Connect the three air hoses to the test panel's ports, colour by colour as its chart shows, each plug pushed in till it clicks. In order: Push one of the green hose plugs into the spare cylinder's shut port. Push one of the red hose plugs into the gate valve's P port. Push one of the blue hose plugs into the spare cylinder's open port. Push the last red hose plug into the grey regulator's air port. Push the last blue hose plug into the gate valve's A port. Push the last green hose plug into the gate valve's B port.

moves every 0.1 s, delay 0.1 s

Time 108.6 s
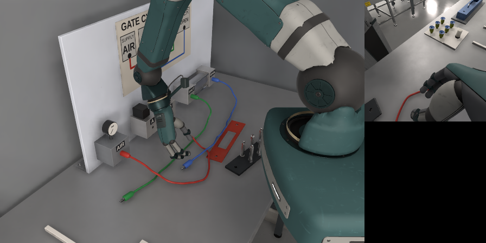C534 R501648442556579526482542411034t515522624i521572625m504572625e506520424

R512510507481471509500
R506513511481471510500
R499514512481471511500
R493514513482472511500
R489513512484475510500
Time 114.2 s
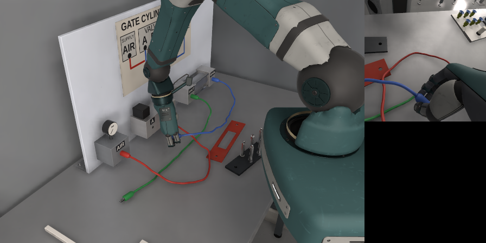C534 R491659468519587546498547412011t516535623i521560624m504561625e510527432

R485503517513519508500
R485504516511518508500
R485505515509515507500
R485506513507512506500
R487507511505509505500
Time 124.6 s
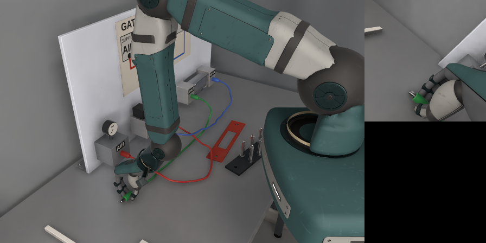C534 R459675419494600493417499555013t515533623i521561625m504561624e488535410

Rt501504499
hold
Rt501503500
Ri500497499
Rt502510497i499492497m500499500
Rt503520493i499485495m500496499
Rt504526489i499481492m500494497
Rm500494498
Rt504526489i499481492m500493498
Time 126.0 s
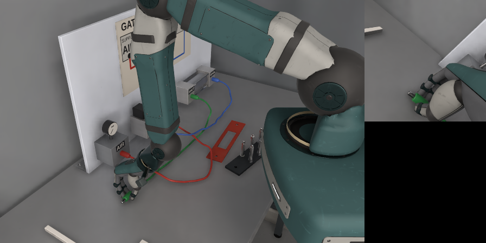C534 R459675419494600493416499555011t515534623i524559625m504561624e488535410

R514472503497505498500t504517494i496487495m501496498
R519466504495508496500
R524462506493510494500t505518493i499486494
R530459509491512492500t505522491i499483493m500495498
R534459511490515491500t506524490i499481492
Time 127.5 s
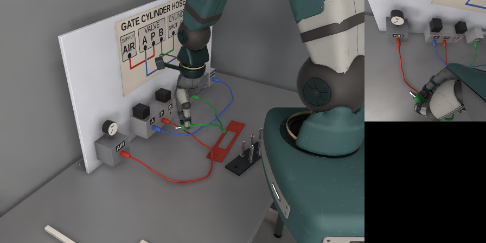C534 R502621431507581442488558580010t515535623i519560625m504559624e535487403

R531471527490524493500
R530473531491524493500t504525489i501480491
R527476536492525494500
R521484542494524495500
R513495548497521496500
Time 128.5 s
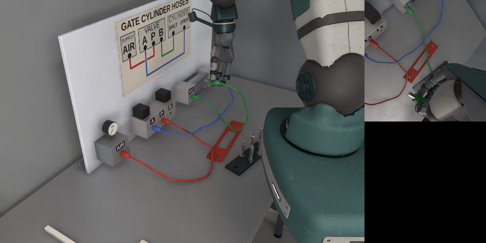C534 R521611471470570435550569552010t514535623i523559624m504560624e544496423

R484541532509504502500
R483544530510501503500t507525489i497481492m500493497
R481544529511499504500
R480544528511498504500
R481543526510498504500
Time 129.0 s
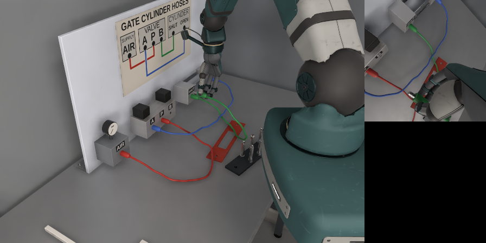C534 R513632488465577447550563559010t515535623i521560625m504560624e539511437

R481542524509498503500
R479542522508498503500
R478538519506497502500
R479532516504497501500
R482524512503498501500t503524490i499479491m501495498
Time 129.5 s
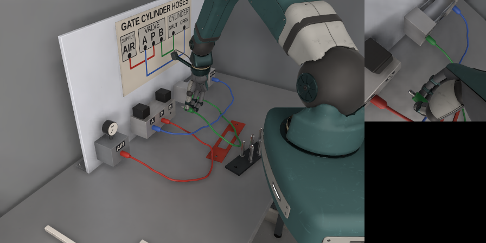C534 R502654500463582456545557569009t517535623i521561625m504559624e532528446

R485517509502499501500
R489510506
R495505503501499500500
hold
hold
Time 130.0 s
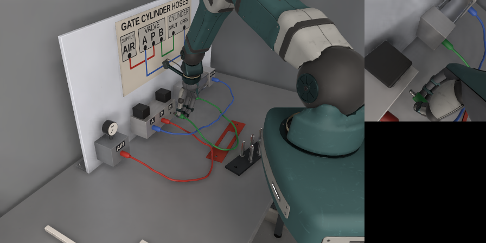C534 R496662505464582457543556571010t516535623i519561625m504558624e528538449

hold
R498500501499498500500
R497500502498496499500
R496501501497495499500
R496501501498495499500t502524490m500496498
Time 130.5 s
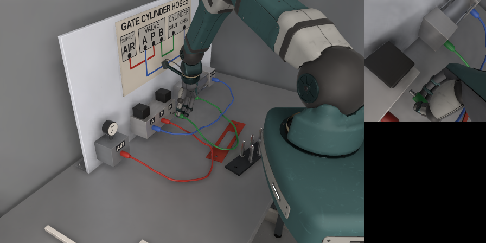C534 R495662505465582455541557572010t516535623i519561625m504558624e528539449

R496501502499496499500
R496500502
R496500502500500500500
R497500502
R497500502
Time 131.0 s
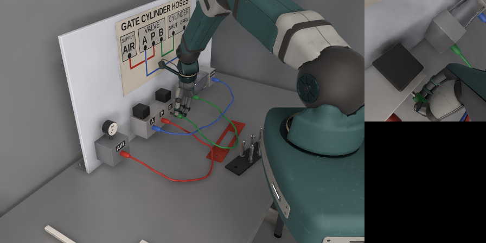C534 R493662506469582451538558573010t516535623i519561625m504559624e527542449

R497499502
hold
hold
R499500500
hold
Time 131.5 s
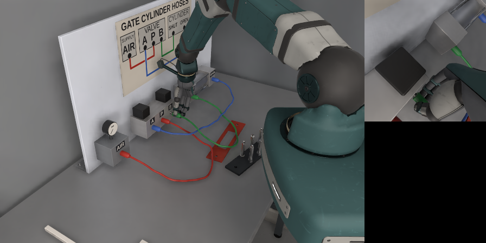C534 R493662507469582452538558572010t515535623i519561625m504559624e527543449

hold
R498500501498500499500
R496500502496499498500t502524490
R496500502496499498500
R496501502
R496500502500500500500
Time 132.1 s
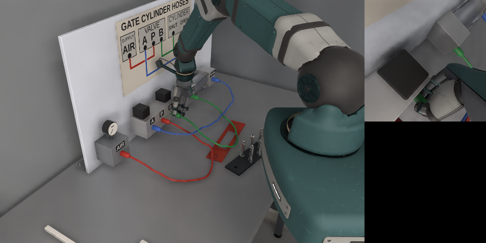C534 R492662507470580448539560570010t515535623i519561625m504559624e526546450

R495500502
R494500503500501500500
R492501504
R492500504
R491500503
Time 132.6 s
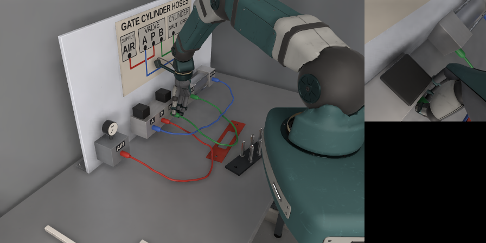C534 R491662508470580448540560569010t513535623i519561625m504560624e525548450

R491500503t506523490i501478490
R493500503501500500500
R496499501
R498499500t507525489i504481493m501494497
R499500499
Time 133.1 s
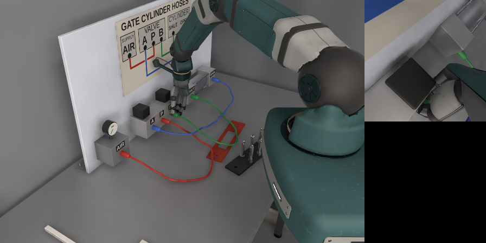C534 R489662509469580448540560569010t511535623i516560624m504559624e525549450

hold
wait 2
R497500501t503519493i500485494m500495498
R498500501t501507498i500495498m500498499
R499500500t500499500i500501500m500501500
R500499500t500497500i500503500m500503500
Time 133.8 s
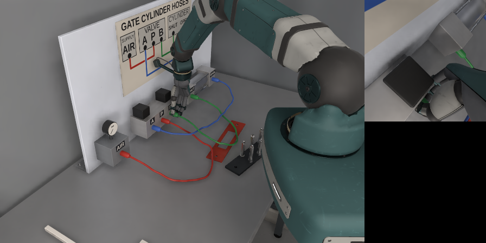C534 R490662508469580448540560569010t514535623i521561625m505560624e525548450

R504494503500500500500t500495500i500505500m500505500
R510486506500502500500t501487501i500511500m500512501
R517477504500503500500i501511500m499510501
R522471498500504500500t501492501i501506500
R526463489500504500500i501500500
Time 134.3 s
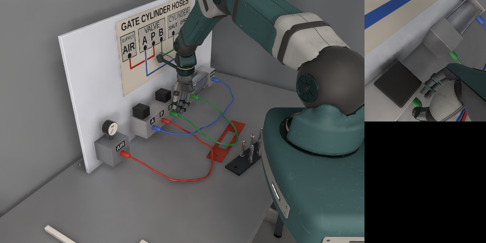C534 R493657510468580449542560568032t515524624i521572625m505571625e528543450

R530458481500503500500i500498500
R530457474500503500500
R529461471499503500500
R525468473499503500500
R522474477499503500500
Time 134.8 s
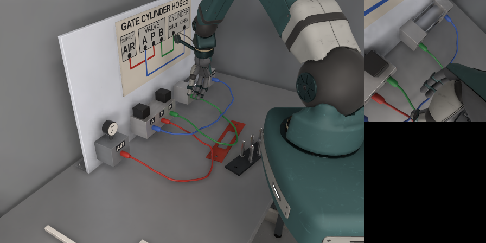C534 R508636500464580452546559566036t515521624i521572625m504573625e537518442

R519481483
R515487488499502500500
R508494494
R503498498
hold
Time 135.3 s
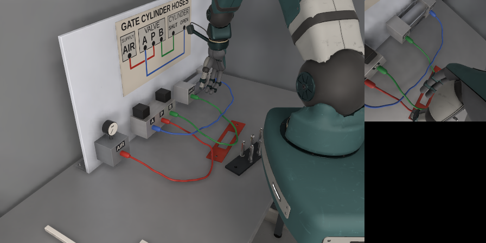C534 R517627492462580454549560564036t515521624i521572625m504573625e542506435

hold
hold
hold
hold
hold
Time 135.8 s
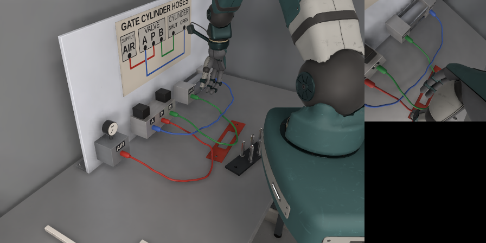C534 R517627491463580453549560563036t515521624i521572625m504573625e542506435

hold
hold
hold
hold
hold
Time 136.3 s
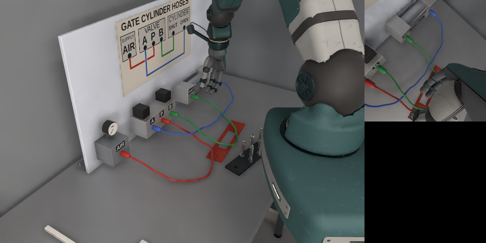C534 R517627491463580453549560563036t515521624i521572625m504573625e542506435

done
